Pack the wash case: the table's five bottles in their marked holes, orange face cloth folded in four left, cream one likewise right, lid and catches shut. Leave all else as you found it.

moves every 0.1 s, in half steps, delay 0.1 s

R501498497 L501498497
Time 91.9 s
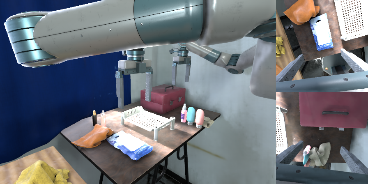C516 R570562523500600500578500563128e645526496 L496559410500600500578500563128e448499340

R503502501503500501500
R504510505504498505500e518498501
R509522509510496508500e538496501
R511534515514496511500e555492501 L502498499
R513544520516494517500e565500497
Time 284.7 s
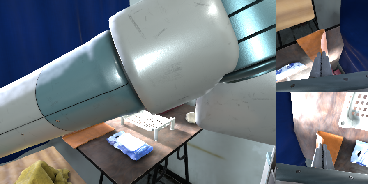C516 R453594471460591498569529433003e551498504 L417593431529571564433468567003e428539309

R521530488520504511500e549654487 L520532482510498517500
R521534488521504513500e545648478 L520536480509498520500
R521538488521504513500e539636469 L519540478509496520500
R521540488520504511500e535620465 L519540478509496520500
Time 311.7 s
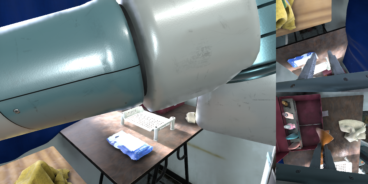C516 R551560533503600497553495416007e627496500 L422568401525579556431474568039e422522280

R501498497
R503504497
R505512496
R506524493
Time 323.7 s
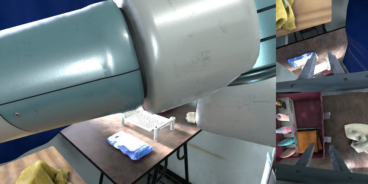C516 R560580533495600506554508416050e639494494 L422568401525579556431474568039e422523280

R582530459489536494500
R583538461491534495500
R579542462494532496500
R576548464495530498500
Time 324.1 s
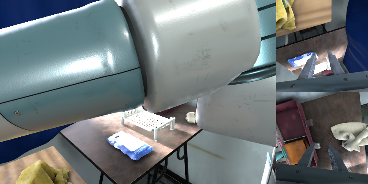C516 R573585527500600500536500407046e645491489 L422568400525579556431474568039e422522280

R573550467495528498503
R566558471496526500500
R556566473497520499495
R541570479500514500500
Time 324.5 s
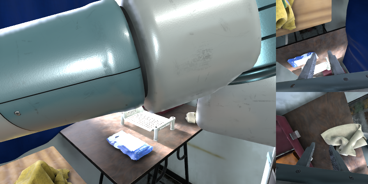C516 R585594521501600497521497402049e651488485 L422568400525579556431474568039e422522280

R527570486
R516558491
R509544496
R505524496500500500500
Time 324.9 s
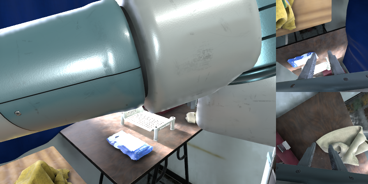C516 R590605519501600497515497401044e650488486 L422568400525579556431474568039e422522280

R503510497
hold
hold
hold
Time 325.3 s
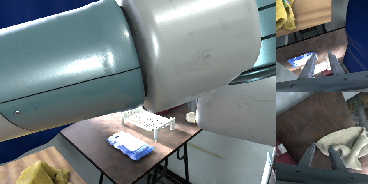C516 R591609519501600497514497401044e649489487 L422568400525579556431474568039e422522280

hold
R501502497
R501506497
R501510497
R501512497
R501514497
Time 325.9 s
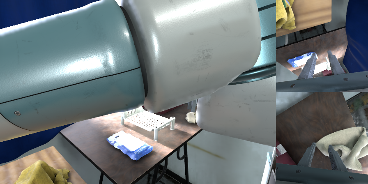C516 R591610519501600497515497401044e648489487 L422568400525579556431474568039e422522280

R499514498
R499512498
R501512497
R501512497
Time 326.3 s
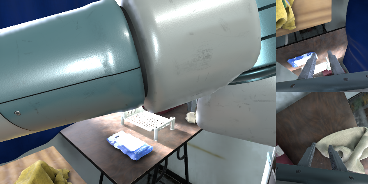C516 R591612519501600497514496401044e647490488 L422568401525579556431474568039e422522280

R501512497
R501512497
R501514497
R501514497
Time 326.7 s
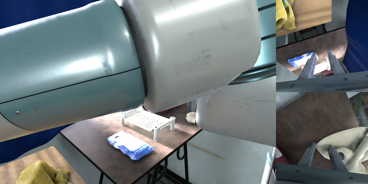C516 R591615519501600497515497401044e646491489 L422568401525579556431474568039e422522280

R501510497
R501498497
hold
hold
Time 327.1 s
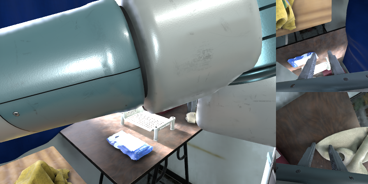C516 R591616519501600497515497401044e645491489 L422568400525579556431474568039e422522280

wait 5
R501502497
hold
hold
hold
R501504497500500500493
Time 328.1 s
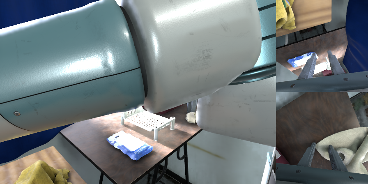C516 R591616519501600497515497401044e645491489 L422568400525579556431474568039e422522280

hold
hold
R501502497
R501502497500500500493
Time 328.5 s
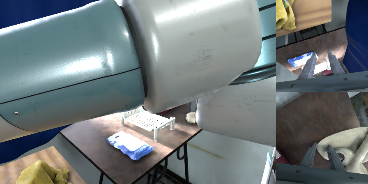C516 R591616519501600497515497401037e645491489 L422568400525579556431474568039e422522280

hold
R502504499500500500494
hold
R502502499500500500493
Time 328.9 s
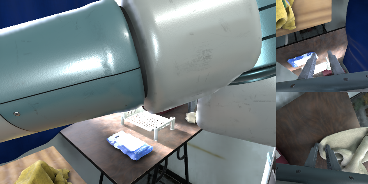C516 R591616519501600497515497401025e645491489 L422568400525579556431474568039e422522280

hold
R502504499500500500494
hold
R501502497500500500495
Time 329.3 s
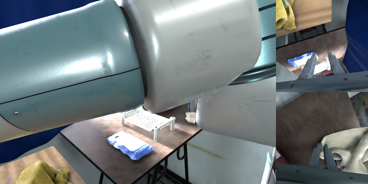C516 R591616519501600496515496401012e645491490 L422568400525579556431474568039e422522280

hold
R502504499
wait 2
R502502499
hold
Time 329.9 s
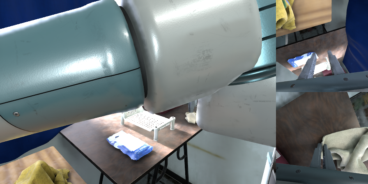C516 R591616519501600496515496401007e645491490 L422568400525579556431474568039e422522280

hold
R502504499
hold
hold
hold
R502502499
hold
R502504499
hold
hold
hold
R502502499
hold
R502504499
hold
hold
hold
R502502499
hold
R502504499
hold
hold
hold
R502502499
hold
R502504499
hold
hold
hold
R502502499
hold
R502504499
hold
hold
hold
R502502499
hold
R502504499
hold
hold
hold
R502502499
hold
R502504499
hold
hold
hold
R502502499
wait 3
R501500497
R501490497
R500476496
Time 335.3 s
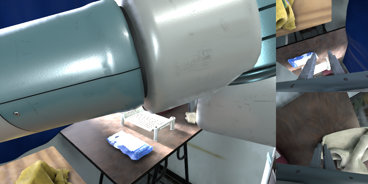C516 R591616519501600496515496401007e645491490 L422568400525579556431474568039e422522280

R501454493
R500434489
R498418486502498504500
R499412483502494504500
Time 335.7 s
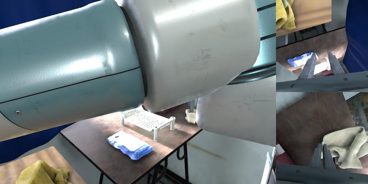C516 R591609518501600497515497401007e648489487 L422568401525579556431474568039e422522280

R499410483501492506500
R496408482501492506500e540474462
R499408483501492508500
R498408481501490508500
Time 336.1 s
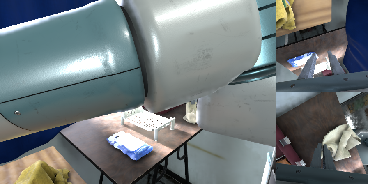C516 R590594515498600498519498402006e654483481 L422568400525579556431474568039e422522280

R501408482501490508500
R498408481501490506500
R496408482499490507500
R494410481498488510500e528488465
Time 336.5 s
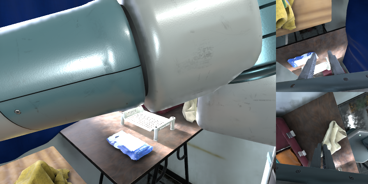C516 R590580513493600498524500403006e661479474 L422568400525579556431474568039e422522280

R491410480498488510500e526492466
R488410479498488510500e524496470
R488408479496486511500
R487408482497486512500
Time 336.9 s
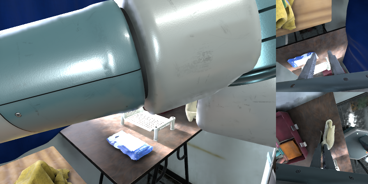C516 R589565510488599497530501405006e666476468 L422568401525579556431474568039e422523280

R487414482496486511500
R488422483496488511500
R492438486495490509500
R493454490496492506500
